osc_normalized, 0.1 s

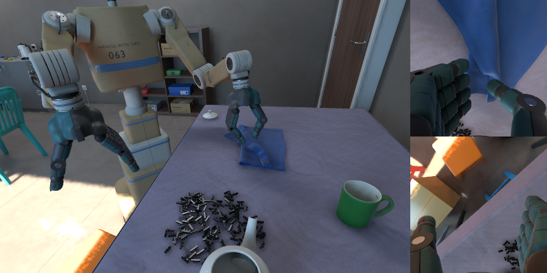R 646 -263 153, 0 0 -100, 0 100 0, 156, tips 0 -96 181, 43 93 184, 14 93 184, -14 93 184, -43 93 184. L 658 264 91, 21 0 -98, 47 87 10, 30, tips 0 29 181, 43 -27 184, 14 -27 184, -14 -27 184, -43 -27 184. Camera 1206 -224 490, -77 42 -49, 51 86 -7

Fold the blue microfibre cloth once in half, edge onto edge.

[0.000, 0.000, 0.000, 0.000, 0.000, 0.000, -1.00, 0.000, 0.000, 0.000, 0.000, 0.000, 0.000, 0.000, 0.000, 0.000, 0.000, 0.000, 0.000, 0.000, 0.000, 0.000, -0.130, 0.018, 0.002, -0.028, -0.033, 0.123, 0.62, 0.000, 0.000, 0.000, 0.000, 0.000, 0.000, 0.000, 0.000, 0.000, 0.000, 0.000, 0.000, 0.000, 0.000, 0.000]
